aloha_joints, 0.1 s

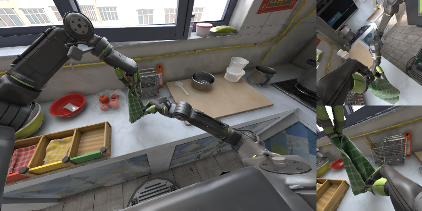R joints 27 40 -42 123 37 -49 80, 451 -29 153, 4 80 -60, 100 -4 1, 0, tips 15 41 126, 25 48 125, 7 50 126, -10 43 56, -22 42 51. L joints 90 21 -64 81 110 -87 -38, 462 -2 327, 0 0 -100, 21 98 0, 0, tips 16 -47 122, 24 -54 125, 5 -53 125, -11 -43 56, -22 -42 51. Torso joints 412. Base. Head -15 48. Camera 99 -21 599, 64 -17 -74, -26 -97 0
[1.564, 0.361, -1.110, 1.411, 1.914, -1.523, -0.667, 0.00, 0.016, -0.047, 0.122, 0.024, -0.054, 0.125, 0.005, -0.053, 0.125, -0.011, -0.043, 0.056, -0.022, -0.042, 0.051, 0.470, 0.695, -0.733, 2.151, 0.637, -0.863, 1.396, 0.00, 0.015, 0.041, 0.126, 0.025, 0.048, 0.125, 0.007, 0.050, 0.126, -0.010, 0.043, 0.056, -0.022, 0.042, 0.051, 0.412, 0.000, 0.000, 0.000, -0.262, 0.837]

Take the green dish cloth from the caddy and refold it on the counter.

[1.559, 0.366, -1.109, 1.442, 1.911, -1.514, -0.643, 0.00, 0.018, -0.061, 0.116, 0.021, -0.043, 0.121, 0.005, -0.043, 0.119, -0.011, -0.043, 0.055, -0.022, -0.041, 0.051, 0.554, 0.778, -0.753, 2.119, 0.822, -0.846, 1.274, 0.00, 0.018, 0.069, 0.115, 0.020, 0.038, 0.120, 0.005, 0.038, 0.120, -0.010, 0.043, 0.056, -0.021, 0.041, 0.051, 0.412, 0.000, 0.000, 0.000, -0.264, 0.837]
